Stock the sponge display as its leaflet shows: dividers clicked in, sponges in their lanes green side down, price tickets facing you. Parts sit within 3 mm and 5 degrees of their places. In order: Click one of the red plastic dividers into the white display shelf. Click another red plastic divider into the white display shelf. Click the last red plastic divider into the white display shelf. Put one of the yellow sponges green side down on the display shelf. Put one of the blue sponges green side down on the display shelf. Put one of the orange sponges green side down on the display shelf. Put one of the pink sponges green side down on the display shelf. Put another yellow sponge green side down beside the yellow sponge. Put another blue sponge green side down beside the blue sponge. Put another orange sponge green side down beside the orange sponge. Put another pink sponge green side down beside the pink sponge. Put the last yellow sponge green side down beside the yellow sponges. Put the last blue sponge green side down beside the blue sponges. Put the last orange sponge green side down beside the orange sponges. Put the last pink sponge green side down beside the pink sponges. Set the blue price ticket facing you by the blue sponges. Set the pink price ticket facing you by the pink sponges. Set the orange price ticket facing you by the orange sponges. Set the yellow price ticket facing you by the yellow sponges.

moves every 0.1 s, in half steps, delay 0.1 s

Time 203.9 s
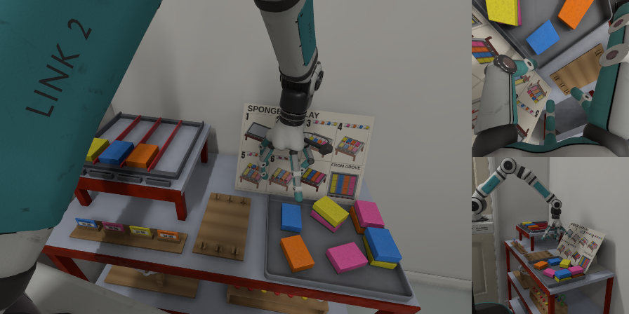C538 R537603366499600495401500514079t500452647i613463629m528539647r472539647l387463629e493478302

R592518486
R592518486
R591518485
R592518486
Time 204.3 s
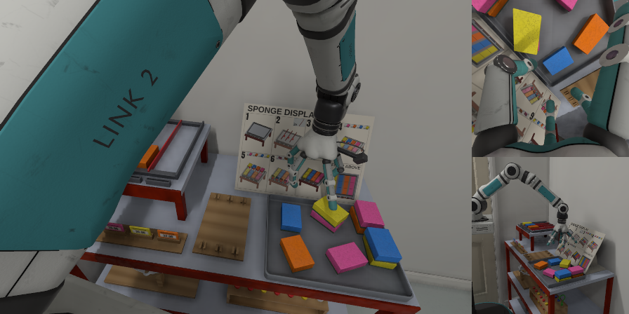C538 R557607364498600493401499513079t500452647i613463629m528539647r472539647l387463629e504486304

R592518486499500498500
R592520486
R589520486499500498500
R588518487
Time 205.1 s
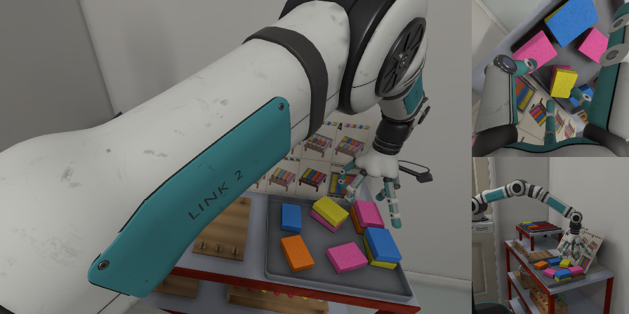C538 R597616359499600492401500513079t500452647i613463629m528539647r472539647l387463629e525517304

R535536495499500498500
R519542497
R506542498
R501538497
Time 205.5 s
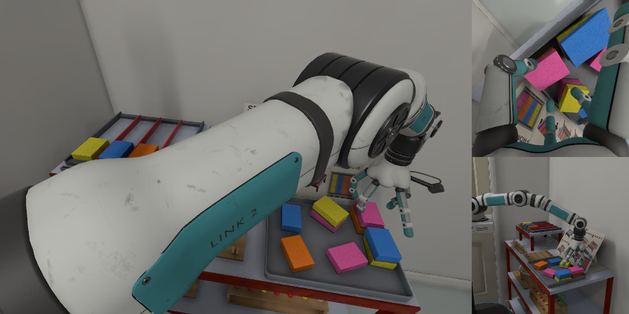C538 R604625358498600491401500513079t500452647i613463629m528539647r472539647l387463629e529530305

R496530498
R496522498
R497516499
R499508498
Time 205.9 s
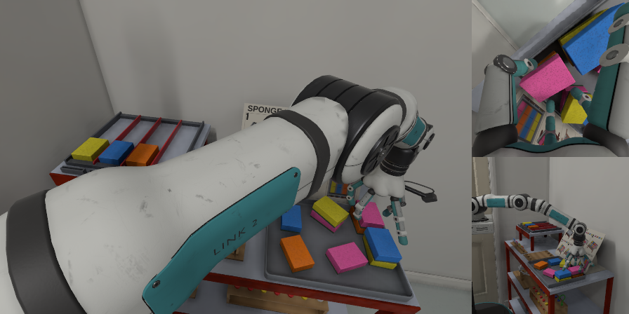C538 R604631358499600491401500513079t500452647i613463629m528539647r472539647l387463629e529533305

R497504499
hold
hold
R498498497
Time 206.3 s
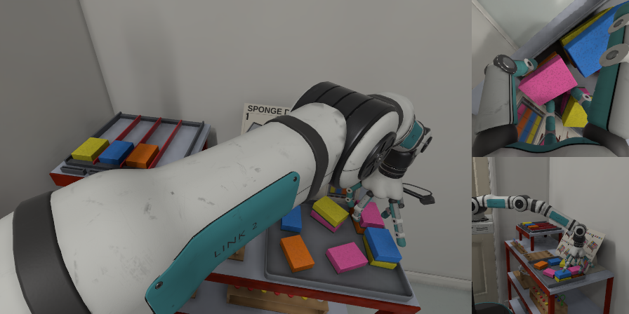C538 R604633358499600491401500513079t500452647i613463629m528539647r472539647l387463629e529534305

hold
hold
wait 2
R496496501
R493496500
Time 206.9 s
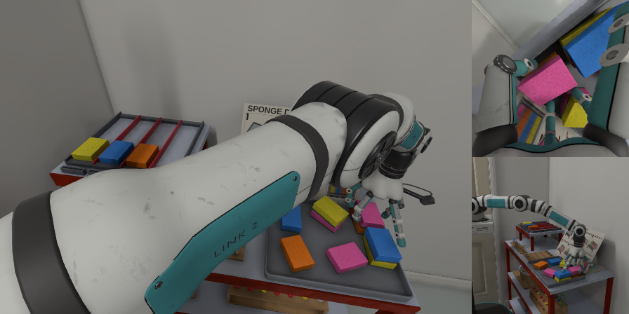C538 R604633358499600491401500513079t500452647i613463629m528539647r472539647l387463629e529534305

R494498499
hold
hold
hold
Rt500501500m499499500r501499500
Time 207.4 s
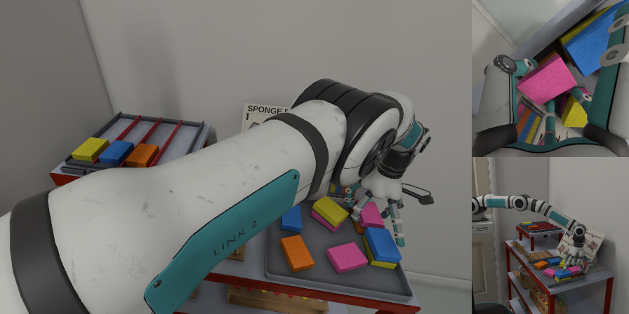C538 R604633358499600491401500513079t500452647i613463629m528539647r472539647l387463629e529533305

R499498498t500505499i498501502m498496499r503497499l502501502
Rt500502500i500501500m499498500r501499500l501500500
Rt500504500i500500499m498496500r502497500l500499500
Rt500505500i501500499m497496500r504495500l499499499
Rr503496500l499500499
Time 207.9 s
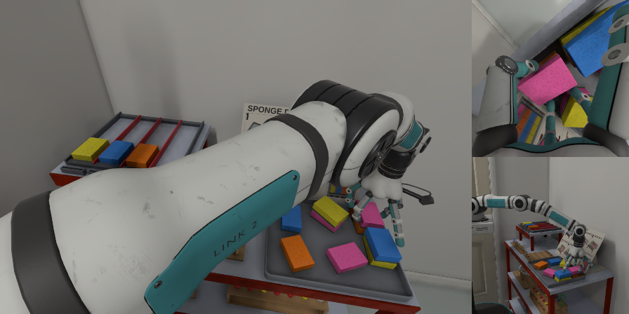C538 R604633358499600491401500513072t500456647i612464630m526536647r474537647l387463629e529534305

Rt500505500m497496500r503496500
Rt500505500m497496500r503496500
Rt500501500m497496500
Rt500503499i499500501m498498499r501498499l500500501
Rt500506497i495501505m497496498r502496498l503501503
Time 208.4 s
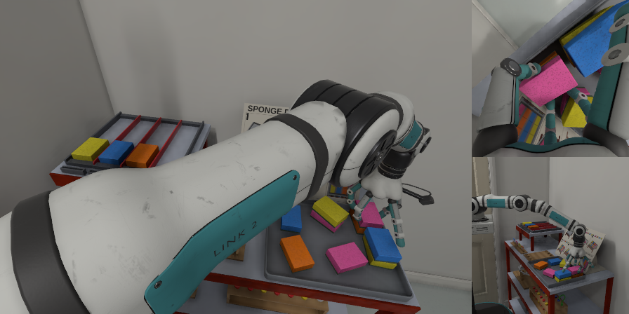C538 R604633358499600491401500513062t500461647i613464629m523532647r477532647l387464629e529534305

Rt500507497i494502505l506502505
Rt500507498i494502505m497495498r503496499l506502505
Ri494502505l506502505
Ri494502505l506502505
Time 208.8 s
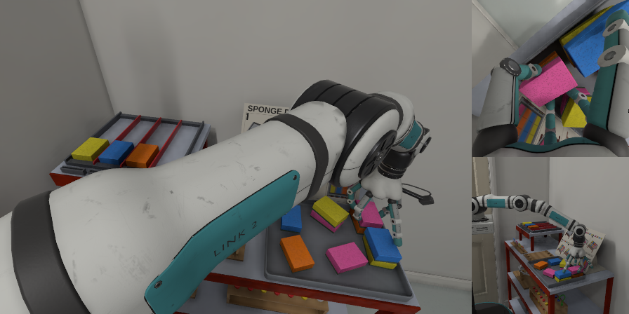C538 R604633358499600491401500513059t500463646i606466635m522531646r478531646l393465634e529534305

Ri494502505l506502505
Ri494502504m497495499l506502504
Ri495502503r502496499l506502504
R497496499t500505499l507502504
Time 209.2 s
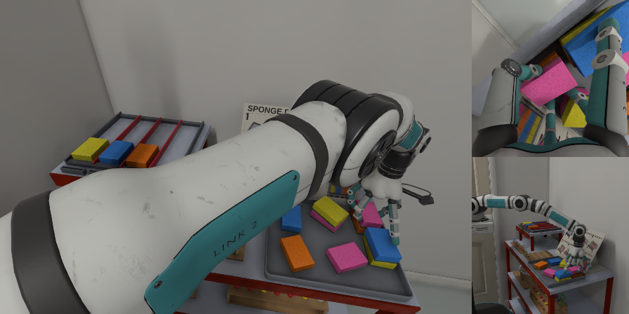C538 R604633358499600491401500513056t500464646i599468640m522530646r479530646l401468640e529534305

R497492499i495502503r503496499l507502504
R499488498i494502503r503497499l507502504
R498480497
R498470497t500505499i495501502m497496499r503497499l504501502
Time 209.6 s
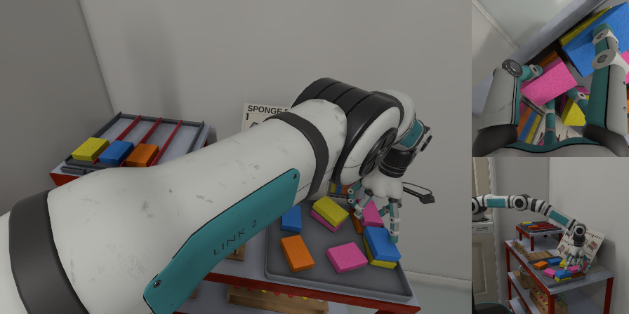C538 R604631358499600491401500513055t500465646i593470643m522529646r479529646l408470644e529532305

R497460499i496501502
R494456499
R491448501
R483446500r502497499
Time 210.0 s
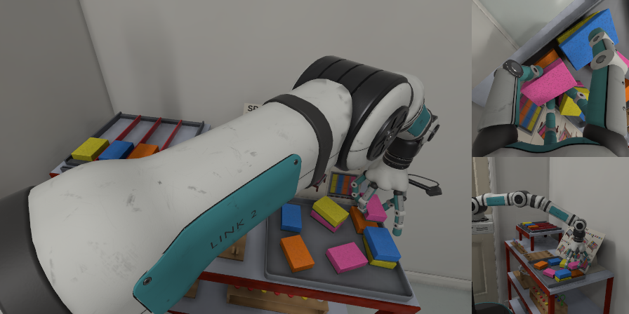C538 R604624358499600491401500513053t500466646i590471645m521529646r480528646l410471645e528527305

R463452503t500503499i502499499m498497500l498500499
R441460506t500502499i505498497m499498500r501498500l496499498
R428468508t500501500i507498496m499499500r500499500l493498496
R422472509i509497495l491497495
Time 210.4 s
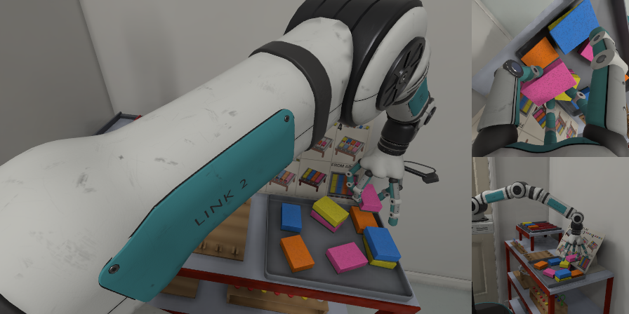C538 R593614359499600491401500513053t500466646i593470643m521528646r480528646l407470643e522509304

R421476508t500501500i509497495r500501500l491497494
R419476509t500501500i508497495m500499500l492497495
R421476508t500500499i507498495m501500500l493498495
R421474508t500499500i506498496l494498496
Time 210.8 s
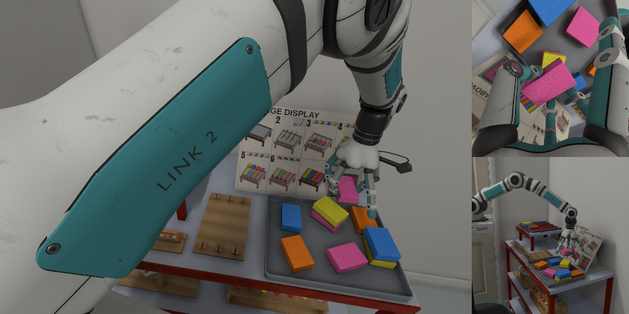C538 R576609361499600491401501513054t500466646i603466637m521529646r480529646l397466637e513496304

R421474508i505499496r499500500l496499496
R422474509t500501500m499499500r500499500l497499497
R421474508t500502500i500500499m498498500r501498500l500500499
R421474508i498500502l501500501
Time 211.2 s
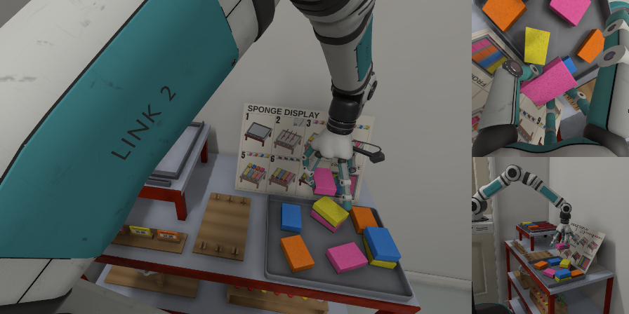C538 R561604363499600491401501513054t500465646i607465634m522529646r480529646l393465634e506488304

R421476505
R422476507t500502500
R423476508i501500499r500499500
R422476509i503499497m500499500l499500500
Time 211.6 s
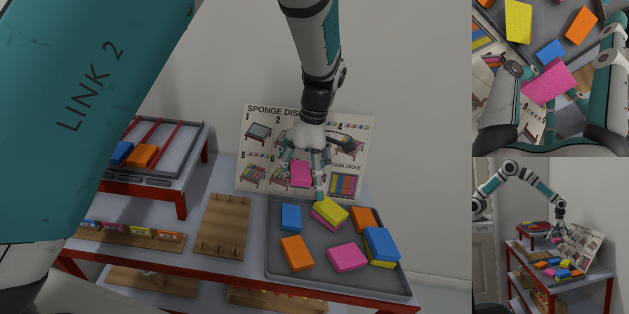C538 R542599365500600491401501513053t500466647i606465635m521528647r480528646l394465635e494478302

R421476508i504499497l498500499
R422478507l498499498
R422480507t500501499i505499496m500499499l497499497
R421480508
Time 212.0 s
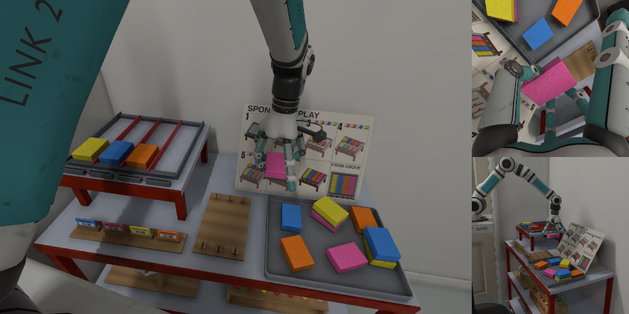C538 R527595367500600491401501513053t500466647i609465633m521528647r480528647l393465634e488474300

R421480508
R422484507t500501500
R422486507l495499496
R421488508i501499499
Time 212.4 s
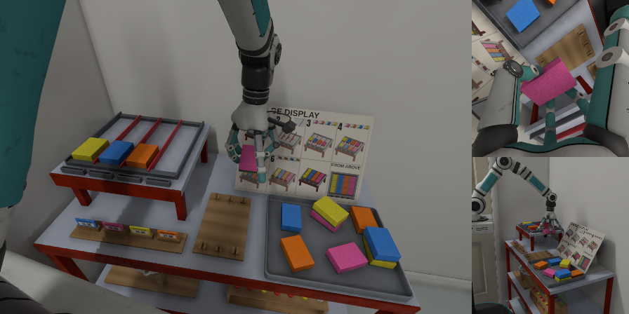C538 R508591369500600491401501513053t500465647i611464631m521528646r480528647l393465634e478469298

R421490508r500500499
R419490509r500500499l498499498
R419492509r499500500
R421494508r500500501
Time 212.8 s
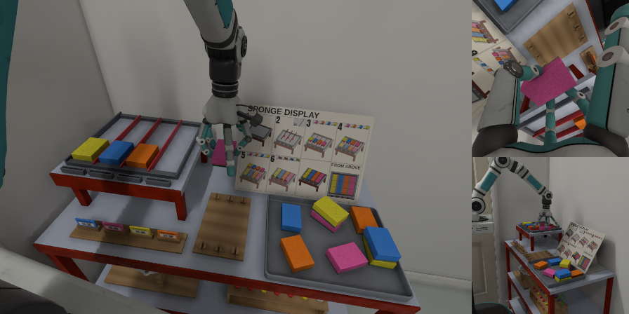C538 R493590371500600491401501513053t500465647i611464631m521528646r480528646l389464631e472467297

R421494508
R421496508
R424496505
R426496504
